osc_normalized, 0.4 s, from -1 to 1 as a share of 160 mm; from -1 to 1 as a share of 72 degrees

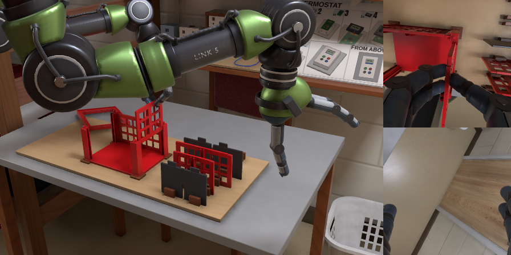R 592 -319 279, 59 -11 -80, 79 -15 60, 126, tips 0 -75 146, 12 74 147, -12 74 147. L 453 193 205, -9 9 -99, 58 -80 -13, 0, tips 0 9 143, 12 -7 146, -12 -6 146. Base. Camera 122 -867 626, 35 84 -41, 92 -39 -1

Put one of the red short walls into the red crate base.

[0.000, 0.000, 0.000, 0.000, 0.000, 0.000, -1.00, 0.000, 0.000, 0.000, 0.000, 0.000, 0.000, 0.000, 0.000, 0.000, 0.001, -0.005, -0.058, 0.000, 0.000, 0.000, 1.00, 0.000, 0.000, 0.000, 0.000, 0.000, 0.000, 0.000, 0.000, 0.000, 0.000, 0.000, 0.000]
